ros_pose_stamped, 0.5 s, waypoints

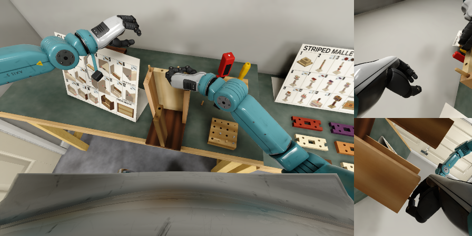R 500 -1 1086, 95 20 -23, -20 98 1, 0, tips 18 36 106, 19 54 108, 6 44 65. L 575 144 1149, 64 -42 -65, -33 62 -71, 21, tips 15 -29 124, 21 -65 126, 4 -65 126. Base. Head 0 62. Camera 95 0 1477, 47 0 -88, 0 -100 0
right_pose: {position: {x: 0.5002, y: -0.0008, z: 1.0863}, orientation: {x: -0.077, y: 0.781, z: 0.068, w: 0.617}}
right_gripper: {position: 0.0000}
right_thumb: {thumb_x: 0.0178, thumb_y: 0.0362, thumb_z: 0.1057}
right_index: {index_x: 0.0188, index_y: 0.0537, index_z: 0.1079}
right_middle: {middle_x: 0.0062, middle_y: 0.0445, middle_z: 0.0646}
left_pose: {position: {x: 0.5750, y: 0.1436, z: 1.1491}, orientation: {x: -0.289, y: 0.861, z: -0.328, w: 0.259}}
left_gripper: {position: 0.0207}
left_thumb: {thumb_x: 0.0149, thumb_y: -0.0290, thumb_z: 0.1244}
left_index: {index_x: 0.0210, index_y: -0.0646, index_z: 0.1256}
left_middle: {middle_x: 0.0041, middle_y: -0.0649, middle_z: 0.1257}
base: {forward: 0.0000, left: 0.0000, turn_left: 0.000}
head: {pan: 0.000, tilt: 1.084}

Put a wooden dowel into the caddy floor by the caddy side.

right_pose: {position: {x: 0.4998, y: -0.0016, z: 1.0834}, orientation: {x: -0.077, y: 0.781, z: 0.068, w: 0.616}}
right_thumb: {thumb_x: 0.0181, thumb_y: 0.0400, thumb_z: 0.1037}
right_index: {index_x: 0.0189, index_y: 0.0511, index_z: 0.1060}
right_middle: {middle_x: 0.0062, middle_y: 0.0446, middle_z: 0.0647}
left_gripper: {position: 0.0209}
left_thumb: {thumb_x: 0.0147, thumb_y: -0.0288, thumb_z: 0.1244}
left_index: {index_x: 0.0209, index_y: -0.0647, index_z: 0.1258}
left_middle: {middle_x: 0.0042, middle_y: -0.0648, middle_z: 0.1258}
base: {forward: 0.0001, left: -0.0001, turn_left: 0.001}
